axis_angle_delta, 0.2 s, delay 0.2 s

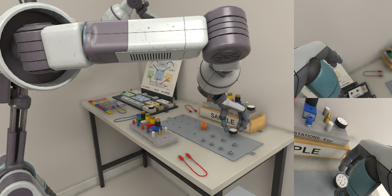R 785 -341 901, 2 -2 -100, 81 -59 3, 43, tips 21 27 153, 34 90 155, 9 90 155. L 752 159 1325, 0 0 -100, -100 0 0, 119, tips 22 14 152, 30 -130 154, 6 -130 154. Camera -126 -869 1372, 58 76 -29, 78 -62 -7

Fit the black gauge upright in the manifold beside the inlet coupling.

right position: 0.0 0.0 -0.5; rotation: 0.13 -0.98 -0.13 0.1; gripper: 4.3; thumb: 0.0 0.0 0.0; index: 0.0 0.0 0.0; middle: 0.0 0.0 0.0
left position: 0.0 0.0 0.0
